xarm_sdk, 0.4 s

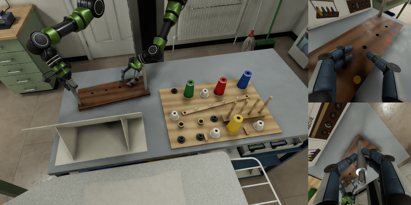R 543 -493 165, 0 0 -100, -74 -67 0, 7, tips 0 -12 144, 12 12 146, -12 11 146. L 448 -237 44, 56 -66 -50, -76 -65 0, 31, tips 0 24 145, 12 -23 147, -12 -23 147. Base. Camera 1207 -209 813, -59 10 -80, 22 98 -4
right.set_servo_cartesian([542.9, -493.1, 164.7, 179.8, 0.1, -47.6])
right.set_gripper_position(45)
right.move_thumb(0.0, -12.1, 144.3)
right.move_index(11.5, 12.1, 146.2)
right.move_middle(-11.5, 11.2, 145.6)
left.set_servo_cartesian([447.7, -237.5, 44.1, -179.6, -60.1, -49.9])
left.set_gripper_position(206)
left.move_thumb(0.0, 24.4, 145.2)
left.move_index(11.5, -23.4, 146.5)
left.move_middle(-11.5, -23.2, 146.5)
base.move(0.0, 0.0, 0.0)

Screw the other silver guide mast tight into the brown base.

right.set_servo_cartesian([543.4, -494.9, 164.4, 180.0, -0.3, -91.5])
right.set_gripper_position(0)
right.move_thumb(0.0, 10.9, 132.3)
right.move_index(11.5, -5.9, 138.2)
right.move_middle(-11.5, -5.8, 137.6)
left.set_servo_cartesian([447.0, -236.2, 40.3, -180.4, -59.7, -49.2])
left.set_gripper_position(224)
left.move_thumb(0.0, 24.6, 145.2)
left.move_index(11.5, -23.3, 146.6)
left.move_middle(-11.5, -27.9, 147.7)
